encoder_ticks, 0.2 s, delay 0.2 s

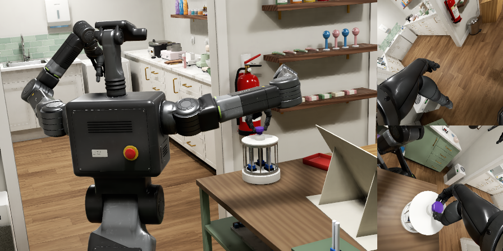R joints 117 70 -117 77 136 -91 -93, 407 -421 1097, 1 1 -100, -12 99 1, 26, tips 16 25 124, 24 67 125, 6 66 125, -10 43 56, -22 42 51. L joints 96 39 -45 100 68 -115 46, 469 218 1310, 0 0 -100, -100 0 0, 96, tips 15 12 123, 21 -106 124, 4 -106 125, -13 -107 122, -28 -104 102. Torso joints 363. Base. Camera -1538 -547 1625, 95 20 -25, 19 -98 -7
3375,2849,714,2924,3596,1013,995,26,16,25,124,24,67,125,6,66,125,-10,43,56,-22,42,51,3136,2494,1536,3182,2818,735,2568,96,15,12,123,21,-106,124,4,-106,125,-13,-107,122,-28,-104,102,363,0,0,2048

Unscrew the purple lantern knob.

3321,2696,705,2809,3546,775,555,11,19,57,112,22,49,119,6,53,120,-10,44,55,-21,42,51,3133,2494,1536,3186,2818,736,2571,96,15,12,123,21,-106,124,4,-106,125,-13,-107,122,-28,-104,102,365,0,0,2048
